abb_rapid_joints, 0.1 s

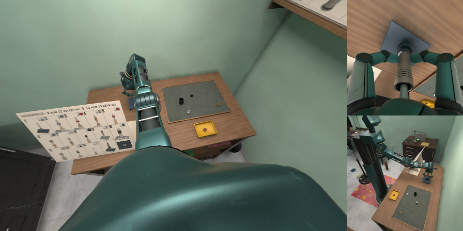R joints 5 62 39 40 -97 99, 670 24 899, 0 0 -100, -12 -99 0, 29, tips 0 -22 136, 19 11 137, -21 12 137. Torso joints 614. Base. Camera 98 -24 1493, 48 -19 -86, -36 -93 0
MoveAbsJ [4.6,61.6,39.3,40.4,-96.9,98.6], vmax, fine, tool0;
g_MoveTo 28.9;
Set_thumb [0.0,-22.5,136.3];
Set_index [18.9,10.9,136.7];
Set_middle [-20.7,12.0,136.5];
Set_torso [613.8];
Set_base [0.0,0.0,0.0];

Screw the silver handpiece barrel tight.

MoveAbsJ [4.6,62.9,36.5,40.3,-97.4,95.8], vmax, fine, tool0;
g_MoveTo 22.5;
Set_thumb [0.0,-21.5,136.6];
Set_index [14.6,8.2,136.9];
Set_middle [-16.3,9.5,136.8];
Set_base [0.0,0.2,0.0];
